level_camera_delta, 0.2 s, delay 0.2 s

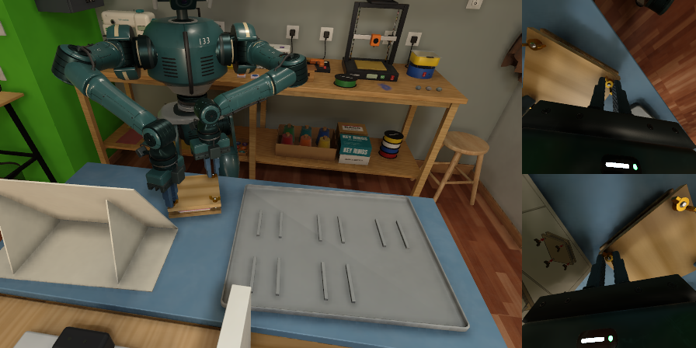R -237 564 639, 0 100 -2, 30 2 95, 15. L -140 564 778, 1 100 -1, 88 0 47, 14. Base. Camera 620, 2 59 81, 100 -3 0

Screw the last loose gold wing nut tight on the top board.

R501500499500500500495 L500500500500500500496 B500500500
